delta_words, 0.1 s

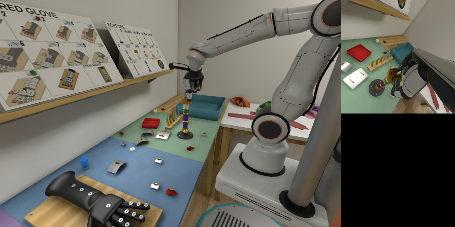R 97 269 878, 0 100 6, 3 -6 100, 19, tips 24 38 155, 24 95 156, 9 61 105, -14 57 93, -31 55 84. Base. Camera 1281, 0 37 93, 100 0 0

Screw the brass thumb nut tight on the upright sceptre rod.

R left 2 ccw 2 close 1t500502499i500498500m500500500r500500500l500500500 B500500500
